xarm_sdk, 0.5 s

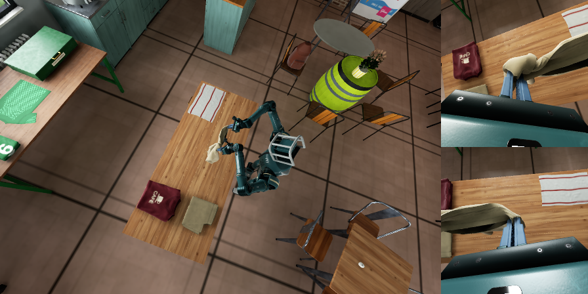R 520 -89 1325, 58 0 -82, 14 -98 10, 3. L 519 136 1325, 58 1 -81, -40 -87 -30, 8. Base. Camera 519 678 2724, 0 -37 -93, -92 -37 15
right.set_servo_cartesian([520.0, -89.3, 1325.0, 172.9, -34.6, 12.1])
right.set_gripper_position(23)
left.set_servo_cartesian([518.6, 135.8, 1324.8, -159.8, -29.8, -35.2])
left.set_gripper_position(64)
base.move(0.0, 0.0, 0.0)

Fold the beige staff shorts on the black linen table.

right.set_servo_cartesian([592.0, -116.5, 1339.3, 171.6, -40.0, 13.0])
right.set_gripper_position(19)
left.set_servo_cartesian([593.7, 108.7, 1337.6, -156.1, -34.8, -37.3])
left.set_gripper_position(38)
base.move(-0.1, 0.2, 0.0)
